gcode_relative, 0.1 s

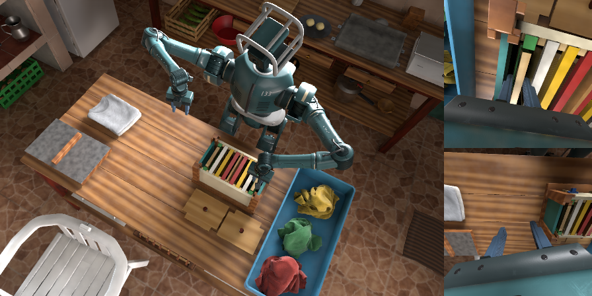R 316 -262 321, 8 2 -100, -25 97 0, 50. L 375 189 152, -1 0 -100, -1 -100 0, 22. Base. Camera 1020 252 1548, -45 -18 -88, -47 88 6

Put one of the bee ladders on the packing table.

T2 G91 G1 X0.0 Y0.0 Z0.0 A0.0 B0.0 C0.5 S0.0
